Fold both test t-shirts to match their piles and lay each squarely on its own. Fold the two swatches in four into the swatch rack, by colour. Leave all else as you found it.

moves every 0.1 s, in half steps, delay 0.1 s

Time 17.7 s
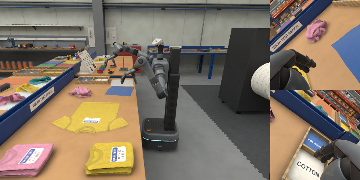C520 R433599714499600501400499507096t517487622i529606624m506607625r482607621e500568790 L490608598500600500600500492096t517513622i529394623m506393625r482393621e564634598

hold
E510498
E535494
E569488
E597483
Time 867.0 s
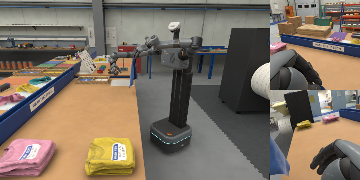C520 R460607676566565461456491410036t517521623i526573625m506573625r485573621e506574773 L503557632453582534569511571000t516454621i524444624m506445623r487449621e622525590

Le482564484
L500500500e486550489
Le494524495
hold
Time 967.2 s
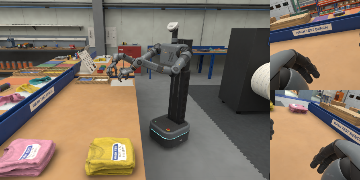C520 R449608653521592468430491429042t517517623i526575625m506576624r485576621e513593749 L475607617474592530588509547041t517482623i526424625m506424624r485424621e593592631

hold
hold
hold
hold
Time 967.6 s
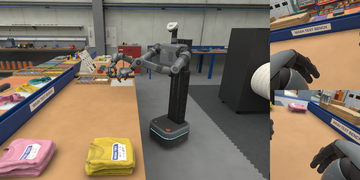C520 R448608654521592468430491429042t517517623i526575625m506576624r485576621e513593749 L474608618475592530588509547041t517482623i526424625m506424624r485424621e592592631

hold
hold
hold
R502500504r500501500 L503500502t500501500i500499500r500499500 B500500500
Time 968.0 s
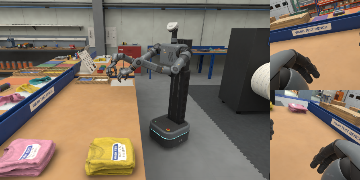C520 R448608653521592468430491429042t517517623i526575625m506576624r485576621e513593749 L474608617475592530588509547041t517482623i526424625m506424624r485424621e592592631

R508502519500502503500t500499500i500501499m500501500 L508500513499502502500m500499500
R518506539500506507500t500498500i500503499m500503500r500503500 L514504528496506502500t500503500i500497500m500497500r500497500
R529512562500510510500t500497500i500503500m500503500 L525508547494510505500
R536516578499512512500i500503500r500503500 L531510559492512507500i500497500m500498500
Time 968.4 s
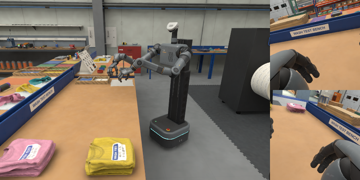C520 R451609659517593467429488431045t516516623i526577624m506578624r485578621e514598754 L476608621474592529589511544045t517484623i526423625m506422624r485422621e594594631

R538520582499514512500t500496500i500503500m500503500r500503500 L532512564491514506500t500503500i500497500m500497500r500497500
R537522583500514513500t500497500 L530514563491514506500
R539522582500514513500t500496500i500504500m500504500r500504500 L530518563492514507500t500504500i500496500m500496500r500496500
R540520580500514513500t500498500i500502500m500502500r500502500 L530520560494514505500i500498500m500498500r500498500
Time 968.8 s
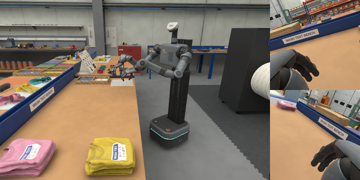C520 R458613677504594466423481439052t516513623i527581624m506581624r484581621e524611770 L483611635472593525592519534051t517487623i527419625m506419624r484419621e602602633

R539522577500512513500t500496500i500504500m500504500r500504500 L528520559492516504500t500504500i500496500m500496500r500496500
R539524575502512511500t500498500i500502500m500502500r500502500 L527518558491516506500t500502500i500498500m500498500r500498500
R537526573502514511500t500495500i500505500m500505500r500505500 L525520556492514507500t500505500i500496500m500496500r500496500
R537526571500514513500t501498500i500502500m500502500r500502500 L523522555492514507500t500502500i500498500m500498500r500498500
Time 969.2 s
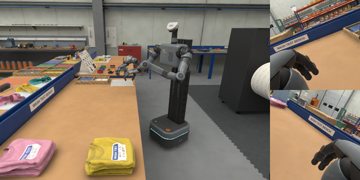C520 R466618694491594466419473447059t516509623i527584624m506585624r484585621e537619786 L489615648471593522594525522058t516491623i527416625m506415624r484415621e609608635

R538526569500514513500t501495500i500505500m500505500r500505500 L523522552491514506500t500505500i500495500m500495500r500495500
R538524569500512513500t500498500i500501500m500501500r500501500 L524520548491514506500t500502500i500498500m500498500r500498500
R538524566500512513500t500495500i500504500m500504500r500504500 L523522550494514505500t500505500i500496500m500495500r500495500
R537524563502514511500t500498500i500501500m500501500r500501500 L521522551492512507500t500502500i500498500m500498500r500498500
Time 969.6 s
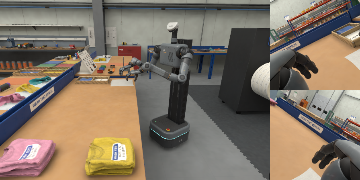C520 R474623709478592467418464456067t517505623i527588624m506588624r484589621e555623798 L494620659468593519595530511067t516495623i527412625m506411624r484411621e615612637

R539526567503514510500t500496500i500504500m500504500r500504500 L522522554494510508500t501504500i500496500m500496500r500496500
R540528570503512510500t500499500i500502500m500502500r500502500 L522526557496508509500i500498500m500498500r500498500
R543528573504512508500t500497500i500504500m500504500r500504500 L521530558494508511500t500503500i500497500m500497500r500497500
R545528574504512508500i500501500m500502500r500502500 L521534558494506511500t500502500
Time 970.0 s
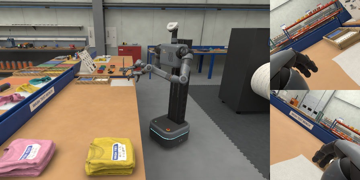C520 R482629724468590471417458463073t517502623i528592624m506592624r483592621e576622806 L499625671464592517593537502074t517499624i528408625m506407624r483407621e620617641

R544530571504512508500t500497500i500503500m500503500r500503500 L519534557494506511500t500503500i500497500m500498500r500498500
R544532568502512507500i500501500 L516534555494508511500m500498500r500498500
R542532564501514508500t500497500i500503500m500503500r500503500 L516538552494508508500t500502500i500498500m500498500r500498500
R539530557503514510500t500498500r500501500e594458488 L515536549494506508500t500502500i500498500m500497500r500497500
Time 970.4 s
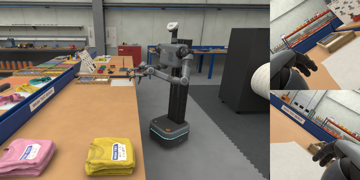C520 R492635740460588476416454470080t517499623i528594625m506595625r483595621e600615810 L502633683457589515590544495080t517502623i528405625m506405624r483405621e626622649

R534530551504512508500t500498500i500503500m500502500r500502500e572460494 L515536544494506511500t500502500i500498500
R528528546502512507500e561466486 L512536537494508511500t500502500i500498500m500498500r500498500
R521526536501512508500t500498500i500502500m500502500r500503500e554478465 L508534529494508511500t500502500i500498500m500498500r500498500
R515528526502512507500e549490449 L507532520494506511500
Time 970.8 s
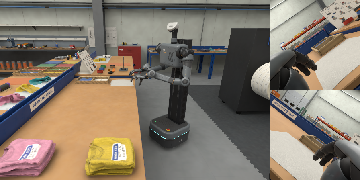C520 R498641751452586482417449478085t516496623i528598625m506597625r483597622e618607808 L505640692451586513586550489086t517505623i528402625m506402624r483402621e632626656

R508526516502508504500i500501500m500502500e533500450 L505530514497504508500
R501522508500504503500m500501500e517502460 L500526507
R499522504500502503500e506504475 L499524504499502502500
R499522502e501506486 L499524504
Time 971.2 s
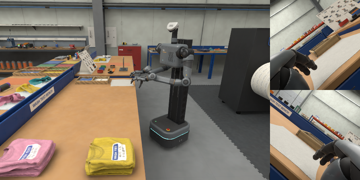C520 R500646754448584486418446481088t516495623i528599625m506599625r483599622e625605798 L505647694448584513583554485088t517506623i528401625m506401624r483401621e635627660

R499522502e497506490 L499524502
R499520502e497506490 L497520500
R497522500e498506489 L497520500
R497520500e496506489 L499518502
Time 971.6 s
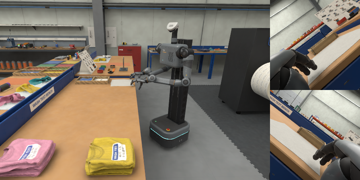C520 R499651754448584486418446481088t516495623i528599625m506599625r483599622e625607795 L505652695448584512583554485088t517506623i528401625m506401624r483401621e635628662

R497516500 L499516502
R497512500 L497512500
hold
hold
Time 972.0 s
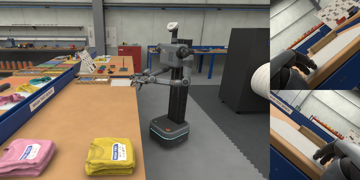C520 R499653754448584486418446481089t516495623i528599624m506601624r483599622e625608792 L505654695447584513582555485089t517506623i528400624m506400624r483401621e635628664

hold
R499504502e493500522 Li500502501
Rm500498501e488498536 Lm500502501
Ri500499501e485498544 Li500503501
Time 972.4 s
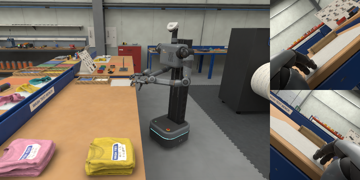C520 R499653754447584486418446481089t516495623i528599624m506601624r483599622e625608793 L505654695447584513582555485090t517506623i529399625m506399624r483401621e635628664

Rm500497501e480496550
Re474492558 Li500504500
Re467488567 Lm500503500
Rm500497500e458486576
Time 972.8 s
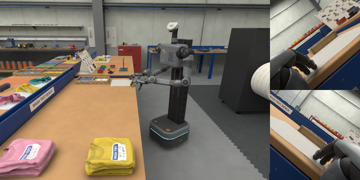C520 R499653754447584486418446481089t516495623i528599625m506600625r483599622e621607802 L505654695447584513582555485089t517506623i528400625m506400625r483401621e635628664

Rm500496500e451482578 Lm500503501
Ri500498500e442478577
Re436474575
Re431472568 Li500503501
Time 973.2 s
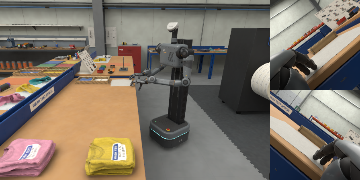C520 R499653754447584486418445482088t516495623i528599625m506600624r483599622e611603818 L505654695447584513582555485088t517506623i528401624m506400625r483401621e635628664

Re427470563
Re423468555 Lm500503500
Re421466548
Rm500496500e417464543
